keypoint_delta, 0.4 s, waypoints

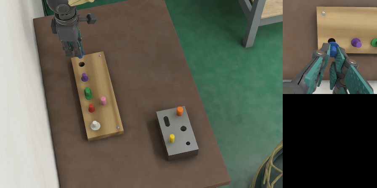R -233 1178 911, 0 100 0, -4 0 -100, 12. Camera 2097, -1 85 53, 100 2 0

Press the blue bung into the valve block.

R540470470500500489500500511
